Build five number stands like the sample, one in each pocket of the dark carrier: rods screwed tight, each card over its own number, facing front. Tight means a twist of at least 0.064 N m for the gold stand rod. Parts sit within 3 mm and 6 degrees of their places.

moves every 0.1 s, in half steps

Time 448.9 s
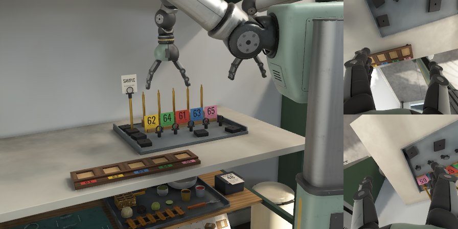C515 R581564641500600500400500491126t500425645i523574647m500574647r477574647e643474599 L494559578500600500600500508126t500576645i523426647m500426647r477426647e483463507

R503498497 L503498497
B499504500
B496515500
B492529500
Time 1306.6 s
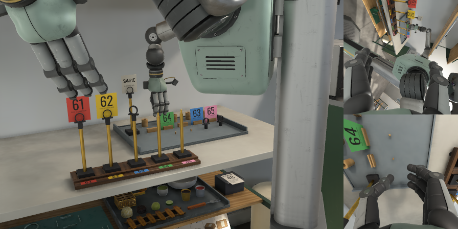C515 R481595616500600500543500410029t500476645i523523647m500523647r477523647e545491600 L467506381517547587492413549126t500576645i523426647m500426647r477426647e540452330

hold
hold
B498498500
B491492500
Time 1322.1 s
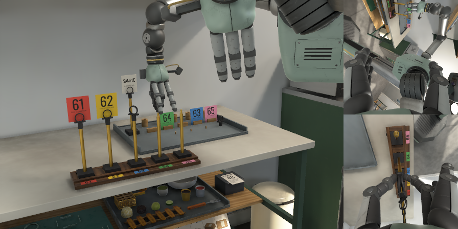C515 R486574551502600495541494409011t500484645i523591639m500512647r477582643e540473595 L525506407517547587492413549126t500576645i523426647m500426647r477426647e598453356

R503502501
R503504501
R503506501
R503508501
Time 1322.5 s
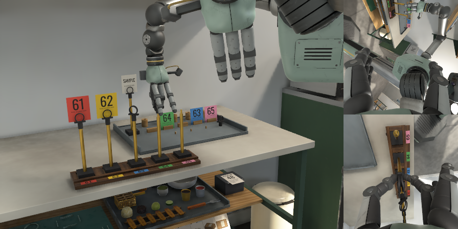C515 R485575551502600495541494409011t500484645i523591639m500512647r477582643e539474595 L525506407517547587492413549126t500576645i523426647m500426647r477426647e598453356

R503508501
R503508501
R503508501
R503506503
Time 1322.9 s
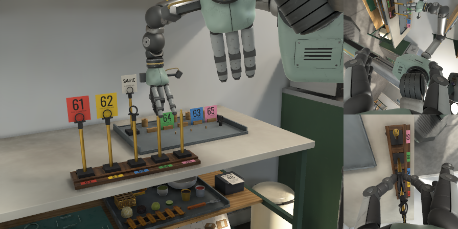C515 R485577551502600495541494409011t500484645i523591639m500512647r477582643e539475594 L525506407517547587492413549126t500576645i523426647m500426647r477426647e598453356

R503506503
R503504503
R503504503
hold
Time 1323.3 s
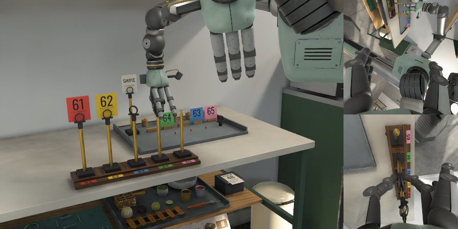C515 R485578551502600495541494409011t500484645i523591639m500512647r477582643e539476595 L525506407517547587492413549126t500576645i523426647m500426647r477426647e598453356

hold
R503498501
hold
hold
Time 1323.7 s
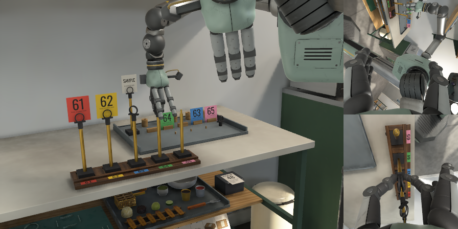C515 R485578551502600495541494409011t500484645i523591639m500512647r477582643e539476595 L525506407517547587492413549126t500576645i523426647m500426647r477426647e598453356

Rt500502499m500495498
Rt500501500m500499500
Rt500499500m500501500
Rt500499500
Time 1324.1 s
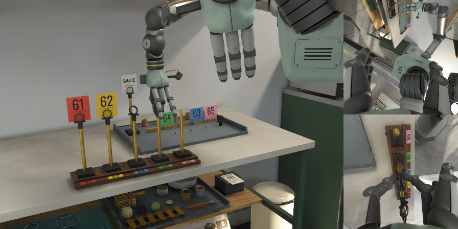C515 R485578551502600495541494409013t500483645i523591639m500514647r477582643e539476595 L525506407517547587492413549126t500576645i523426647m500426647r477426647e598453356

Rt500499500m500501500
Rt500498500
Rt500495500i500501499m500505500r500501499
Rt500492500i500506495m500509499r500511494
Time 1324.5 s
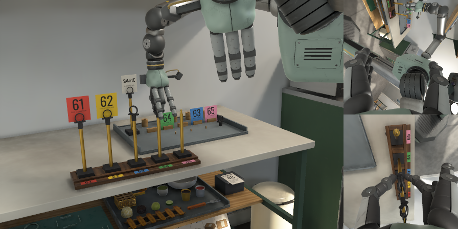C515 R485578551502600495541494409019t500480645i523591639m500517647r477582643e539476595 L525506407517547587492413549126t500576645i523426647m500426647r477426647e598453356

Ri500507494m500509499r500514492
Rt500496500i500509493r500513491
Ri500507494r500509493
Rm500501500r500504497
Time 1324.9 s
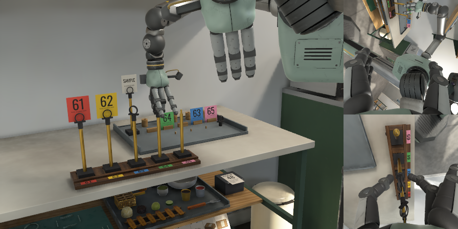C515 R485578551502600495541494409031t500475645i523601631m500524646r477596635e539476595 L525506407517547587492413549126t500576645i523426647m500426647r477426647e598453356

hold
Ri500504496r500504497
Ri500504496r500504496
hold
Rr500504497
hold
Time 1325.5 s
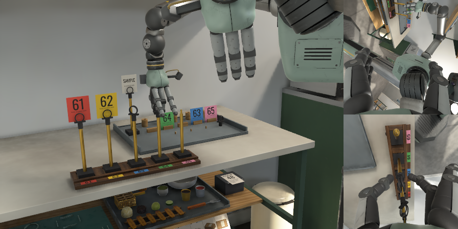C515 R485578551502600495541494409031t500475645i523598633m500524646r477599632e539476595 L525506407517547587492413549126t500576645i523426647m500426647r477426647e598453356

hold
R503494501i500504496r500501499
R503488501
R503480503
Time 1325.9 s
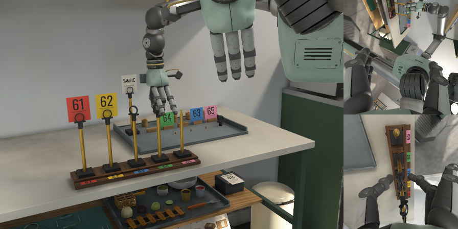C515 R485577551502600495541494409031t500475645i523598633m500524646r477603629e539476595 L525506407517547587492413549126t500576645i523426647m500426647r477426647e598453356

R505470502i500506494
R504460500
R503450501
R500442504i500504496
